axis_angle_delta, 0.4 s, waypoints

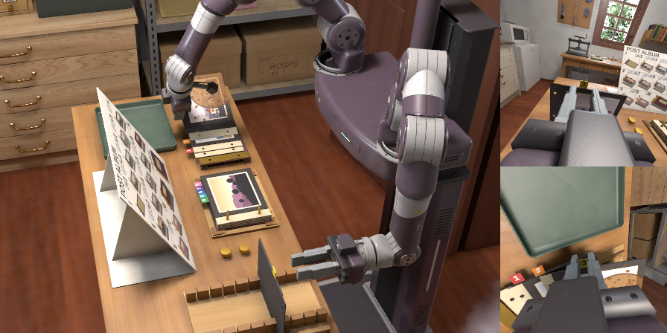R 465 -338 933, -3 -44 -90, -5 -90 44, 18. L 393 389 1018, 100 -6 -1, -6 -100 1, 28. Base. Camera 842 1343 2129, -26 -73 -63, -95 32 2

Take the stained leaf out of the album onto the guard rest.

right position: 0.0 0.5 0.8; rotation: -1.00 0.06 -0.01 7.7; gripper: 0.0
left position: 0.0 0.0 0.0; rotation: -0.90 0.01 -0.44 0.1
base: 0.0 0.0 0.0
